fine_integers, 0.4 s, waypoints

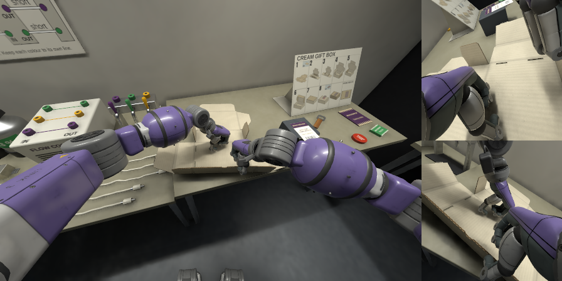R 432 -94 66, -9 8 -99, 96 26 -7, 3, tips 16 15 107, 19 33 78, 5 34 78, -9 31 73. L 551 -47 2, -16 0 -99, -55 83 9, 2, tips 16 -16 107, 19 -32 79, 5 -34 78, -9 -31 73. Base. Head 0 50. Camera 160 0 521, 64 0 -77, 0 -100 0
43230,-9397,6559,-18341,-23933,-140,322,1628,1526,10710,1909,3281,7792,545,3416,7793,-904,3089,7302,55124,-4731,246,8755,-28509,-723,170,1584,-1632,10686,1942,-3242,7883,518,-3362,7837,-904,-3106,7320,0,0,0,-12,8710

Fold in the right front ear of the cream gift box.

38590,-15364,7328,-17498,-23598,2954,282,1612,1560,10785,1905,3283,7798,545,3412,7781,-900,3083,7302,51954,-3122,1421,9959,-28532,-1130,261,1613,-1563,10772,1967,-3224,7894,516,-3365,7906,-902,-3108,7330,-7,-4,-2,10,8703
